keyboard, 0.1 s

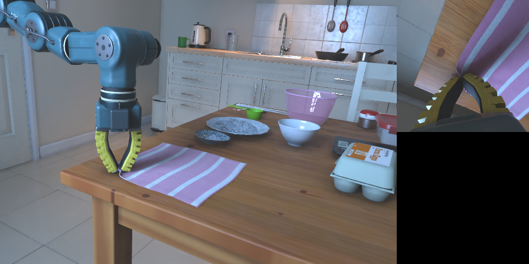R -139 258 569, 0 100 0, 96 0 28, 0. Base. Camera 263, 2 29 96, 100 -7 0

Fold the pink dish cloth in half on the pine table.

> d2 r8 x1
